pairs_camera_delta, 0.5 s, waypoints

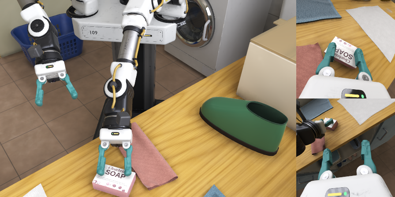R -233 -2 743, 27 93 -25, -95 21 -25, 72. L -77 162 666, -2 93 -36, -100 -2 1, 45. Camera 1467, 1 -75 -66

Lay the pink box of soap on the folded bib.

R: position x=+0 y=+0 z=+0 rotation rx=+0.0 ry=+0.0 rz=-0.1 | L: position x=-10 y=-8 z=+18 rotation rx=+0.7 ry=+13.1 rz=+11.4 grip=-1
